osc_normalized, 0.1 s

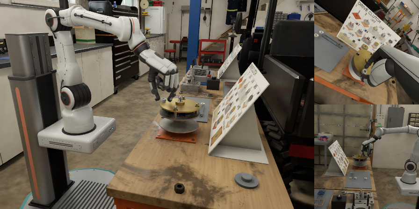R 525 -92 142, 1 1 -100, 100 -1 1, 14, tips 22 42 177, 22 92 178, 9 61 104, -14 59 91, -31 57 81. Base. Camera 718 -954 419, -23 91 -33, 97 25 1

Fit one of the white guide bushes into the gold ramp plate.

[0.000, 0.000, 0.000, 0.000, 0.000, 0.000, 0.80, 0.000, 0.000, 0.000, 0.000, 0.000, 0.000, 0.000, 0.000, 0.000, 0.000, 0.000, 0.000, 0.000, 0.000, 0.000, 0.000, 0.000, 0.000]
